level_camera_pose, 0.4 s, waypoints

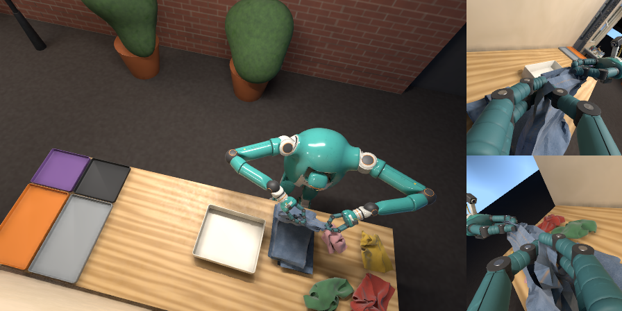R 436 1324 350, 68 30 -68, -73 41 -55, 0, tips 0 -8 146, 12 1 146, -12 7 148. L 571 1325 322, -90 30 -31, -42 -41 81, 0, tips 0 8 146, 12 -4 146, -12 -8 147. Base. Camera 2483, 5 87 48, 100 -5 0
R609831338568530432427541445000t500500500i500500500m500500500 L643831330410530469458459581000t500500500i500500500m500500500 B500500500

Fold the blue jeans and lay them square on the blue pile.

R608840331567536434427547451000t500528483i500482489m500477488 L641839324411536471456453576000t500472482i500520489m500523487 B499500500
